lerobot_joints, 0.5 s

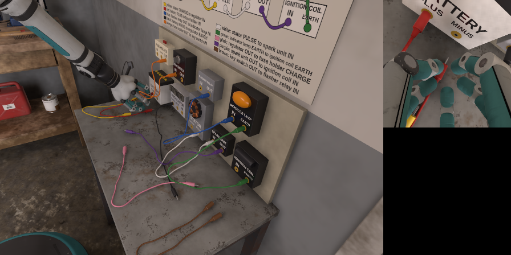R joints -6 26 116 80 -15 45, 692 5 51, 65 -18 -73, -47 -86 -21, 26, tips 0 -21 146, 20 -7 146, 12 17 146, -13 17 145, -20 -7 145. Torso joints 563. Base. Camera 216 -711 553, 59 55 -59, 71 -70 5
{"j1.pos": -6.1, "j2.pos": 25.8, "j3.pos": 116.1, "j4.pos": 79.7, "j5.pos": -14.7, "j6.pos": 44.7, "grip.pos": 17, "thumb_x.pos": 0.0, "thumb_y.pos": -20.9, "thumb_z.pos": 145.9, "index_x.pos": 20.3, "index_y.pos": -6.7, "index_z.pos": 145.5, "middle_x.pos": 12.3, "middle_y.pos": 16.8, "middle_z.pos": 145.7, "ring_x.pos": -12.7, "ring_y.pos": 17.4, "ring_z.pos": 145.4, "little_x.pos": -20.4, "little_y.pos": -6.7, "little_z.pos": 145.5, "t1.pos": 562.5, "forward.pos": 0.0, "left.pos": 0.0, "turn_left.pos": 0.0}

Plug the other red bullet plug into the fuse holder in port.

{"j1.pos": -6.0, "j2.pos": 27.8, "j3.pos": 115.3, "j4.pos": 75.9, "j5.pos": -15.3, "j6.pos": 49.3, "grip.pos": 16, "thumb_x.pos": 0.0, "thumb_y.pos": -21.0, "thumb_z.pos": 147.5, "index_x.pos": 19.8, "index_y.pos": -7.0, "index_z.pos": 146.1, "middle_x.pos": 12.6, "middle_y.pos": 17.2, "middle_z.pos": 147.2, "ring_x.pos": -12.8, "ring_y.pos": 16.6, "ring_z.pos": 146.9, "little_x.pos": -19.9, "little_y.pos": -6.9, "little_z.pos": 146.0, "t1.pos": 562.6, "forward.pos": 0.0, "left.pos": 0.0, "turn_left.pos": 0.0}
